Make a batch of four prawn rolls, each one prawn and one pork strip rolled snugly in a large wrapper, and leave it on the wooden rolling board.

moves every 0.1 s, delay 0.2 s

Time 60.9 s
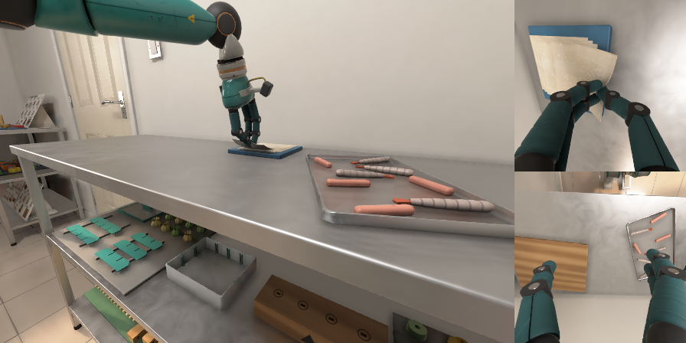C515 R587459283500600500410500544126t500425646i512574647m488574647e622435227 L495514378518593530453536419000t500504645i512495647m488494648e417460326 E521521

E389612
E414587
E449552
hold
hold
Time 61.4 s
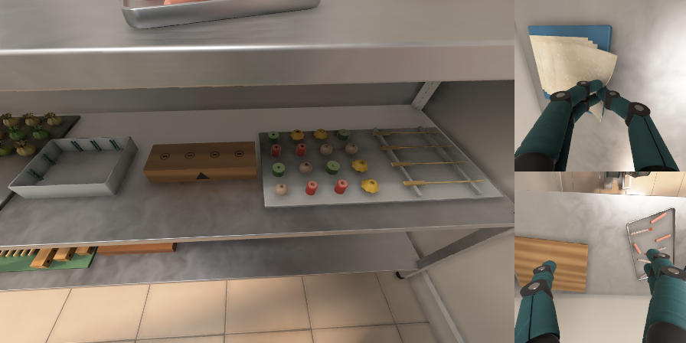C550 R539447326500600500401500486126t500425646i512574647m488574647e600423299 L410502353498593536506536407000t500504645i512495647m488494648e375448267 E490552

hold
hold
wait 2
E500497
E504480
E511450
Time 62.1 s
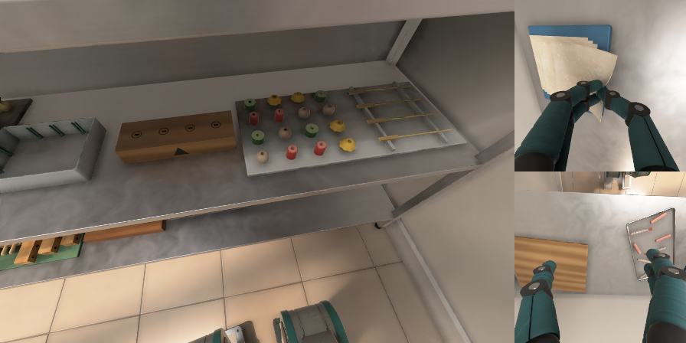C558 R530444331500600500403500477126t500425646i512574647m488574647e593420310 L399499345495593535515536408000t500504645i512495647m488494648e372444256 E485557

E518416
E524390
E527378
E526383
E521404
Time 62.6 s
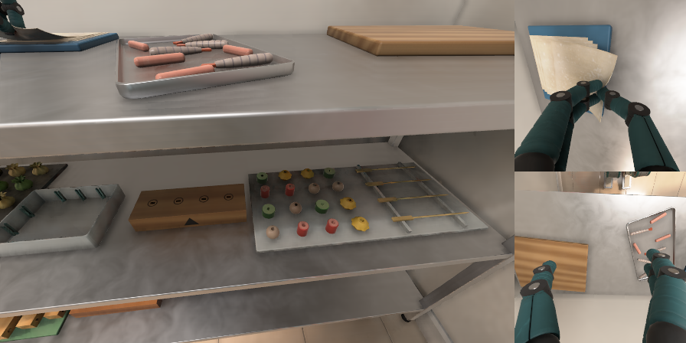C540 R536449327500600500402500480126t500425646i512574647m488574647e598425304 L405504346496593535512536407000t500504645i512495647m488494648e375450257 E490536

E514438
hold
hold
hold
hold
